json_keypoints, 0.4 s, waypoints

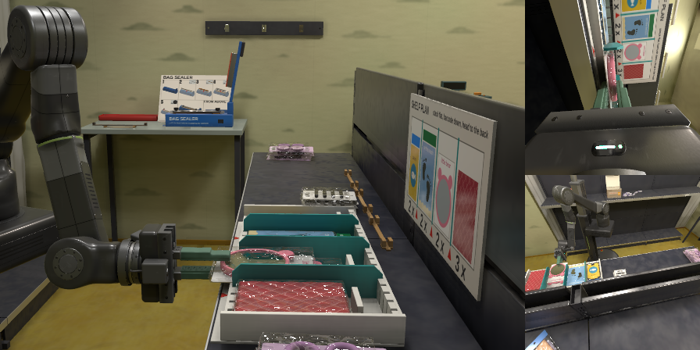R -90 -676 23, 39 -92 0, 0 0 100, 14. Base. Camera -819 -1061 342, 89 39 -22, 40 -92 0
{"arm": {"points": [-136.5, -565.5, 23.1, -90.0, -676.2, 6.1, -90.1, -676.2, 40.3]}, "base": [0.0, 0.0, 0.000]}

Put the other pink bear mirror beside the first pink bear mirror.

{"arm": {"points": [-135.5, -565.5, 23.4, -89.2, -676.2, -1.2, -89.2, -676.2, 48.0]}, "base": [0.1, -0.1, 0.000]}
